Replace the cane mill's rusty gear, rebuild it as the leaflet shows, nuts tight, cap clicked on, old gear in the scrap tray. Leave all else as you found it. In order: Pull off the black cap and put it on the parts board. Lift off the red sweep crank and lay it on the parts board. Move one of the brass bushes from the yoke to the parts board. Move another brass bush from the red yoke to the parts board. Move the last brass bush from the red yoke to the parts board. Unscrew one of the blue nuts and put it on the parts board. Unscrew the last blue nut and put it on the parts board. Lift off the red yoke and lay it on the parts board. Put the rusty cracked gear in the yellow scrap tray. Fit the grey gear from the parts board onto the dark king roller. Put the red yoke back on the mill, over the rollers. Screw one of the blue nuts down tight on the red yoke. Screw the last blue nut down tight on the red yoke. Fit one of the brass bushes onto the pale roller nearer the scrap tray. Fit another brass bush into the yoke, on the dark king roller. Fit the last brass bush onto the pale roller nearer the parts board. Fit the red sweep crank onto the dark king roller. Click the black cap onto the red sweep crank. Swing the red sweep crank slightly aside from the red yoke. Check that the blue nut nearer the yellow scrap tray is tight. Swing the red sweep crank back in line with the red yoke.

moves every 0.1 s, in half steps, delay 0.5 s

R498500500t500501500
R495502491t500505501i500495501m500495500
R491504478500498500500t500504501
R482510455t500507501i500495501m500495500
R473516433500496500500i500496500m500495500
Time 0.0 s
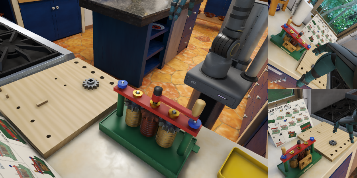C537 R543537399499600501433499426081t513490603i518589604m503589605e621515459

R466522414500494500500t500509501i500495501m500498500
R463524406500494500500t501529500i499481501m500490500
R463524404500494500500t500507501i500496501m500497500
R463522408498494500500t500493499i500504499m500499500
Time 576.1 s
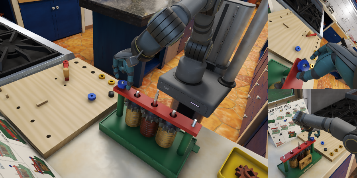C537 R499578362500600501434500575032t518505605i513563605m505536562e562526410

Rt502510499
R496500501500484500500t503510499
R494500499500460500500t504510499
R498500502500500500500
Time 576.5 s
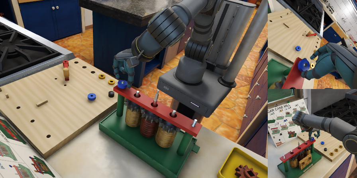C537 R500578361500600501434500575026t511511605i513563605m505536562e562526410

Rt504509498
Rt504509498
hold
Rt506508499
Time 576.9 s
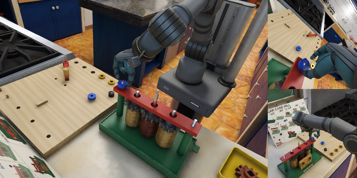C537 R500578361500600501430500572022t510515604i513563605m505536562e563525410

Rt506507499
R493498503500510500500t506507499
R493498503500526500500t506507499
R493498503500540500500t507507500
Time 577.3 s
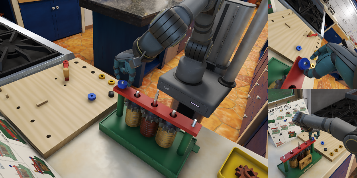C537 R500578361500600501432500573020t510517604i513563605m505536562e563525410

R492498501500548500500
R492498501500550500500t508507500
R492500501500550500500t510507499
R492500501500538500500t512507499
R490500501500524502500t514506499
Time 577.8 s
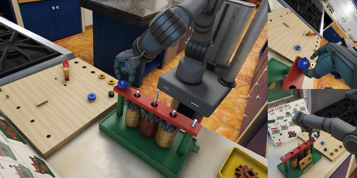C537 R501578361501600501436500577020t510517604i513563605m505536562e562526409

Rt515506499
Rt517505499
Rt518505499
Rt517506500i500499500
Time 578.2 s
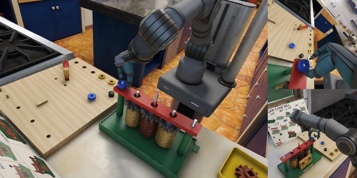C537 R501578361501600500460500592020t507517604i513563605m505536562e558532403

R488498502t509506501i500495500
R492500503500502500500t507505501
R495500503t507506500i500495500
R495500503500500500500t507508500i500495500
R496500501i500495500
R496500501i500494500
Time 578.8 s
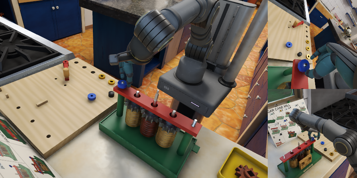C537 R501578361501600500469500595019t507518604i513563605m505536562e557534402

Rt507508500i500494500
R497500504t507508500i501494500
Ri501494500
Rt506509500i500494500
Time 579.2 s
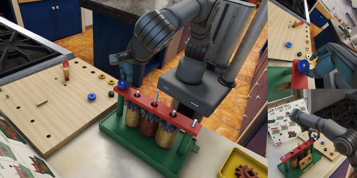C537 R501578361501600500469500595016t506518604i513557606m505536562e557533402

Rt505510500i500494500
R496498501t506510499i501495499
Rt506512499
Rt505512499
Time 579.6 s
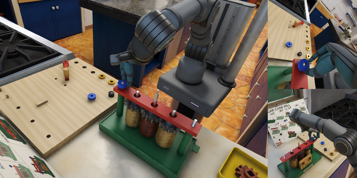C537 R502578361501600500468500595010t507520605i513550606m505536562e558533402

R495498503
Rt506513499
R498500502t506510498i501494498
Rt506514496i501490496m500500499
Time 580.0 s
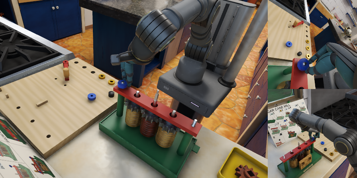C537 R502578361501600500469500595005t507522606i514544606m505536562e558533402

Rt506518494i502486494m501500497
Rt506514495
R498498498i502489495m500500497
R498498498m500500497
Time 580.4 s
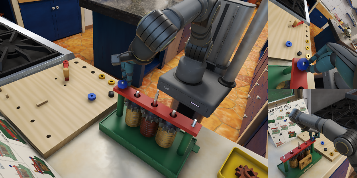C537 R502578361501600500469500595000t507526606i515542605m505536562e558533402

R500498500
Rm500500497
hold
Rm500500498
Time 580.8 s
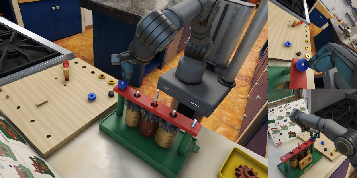C537 R502578362501600501469500595000t509538603i515538604m506536559e558533402

Rm500500498
hold
R498498500m500501498
hold
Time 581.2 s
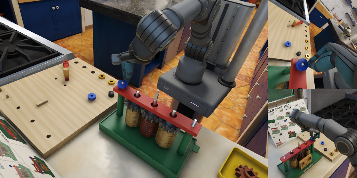C537 R502578362501600501469500595000t510538603i515537604m505537556e558532403

hold
R500498500i502489495
R500496500
Rt504507498i502490495
R500494500
hold
R500494500
R498494502
R498494502500496500500
